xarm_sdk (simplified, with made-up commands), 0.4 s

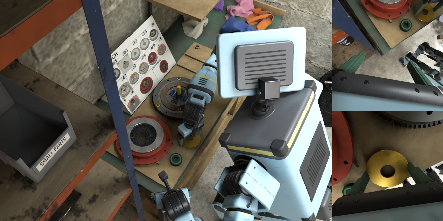R 376 87 28, 0 0 -100, -34 -94 0, 96. L 289 398 154, 33 -35 -88, -72 -70 0, 110. Base. Camera 89 724 1237, 31 -48 -82, -84 -55 0
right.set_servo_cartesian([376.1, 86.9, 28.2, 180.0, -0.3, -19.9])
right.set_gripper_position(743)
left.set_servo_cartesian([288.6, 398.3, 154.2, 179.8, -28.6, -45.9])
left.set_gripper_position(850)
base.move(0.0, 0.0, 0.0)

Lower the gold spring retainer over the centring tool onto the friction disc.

right.set_servo_cartesian([376.8, 86.8, 58.4, 180.0, -0.3, -19.9])
right.set_gripper_position(667)
left.set_servo_cartesian([288.5, 398.3, 154.2, 179.8, -28.6, -45.9])
